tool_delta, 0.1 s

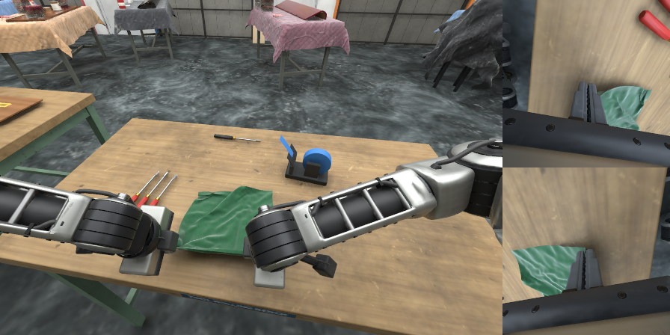R 35 439 203, 3 94 34, -9 34 -94, 2. L -177 439 222, 3 94 34, 8 -34 94, 2. Base. Camera 1323, 0 68 73, 100 0 0

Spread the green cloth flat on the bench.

R500514502500500500502 L500486502501500500498 B500500500
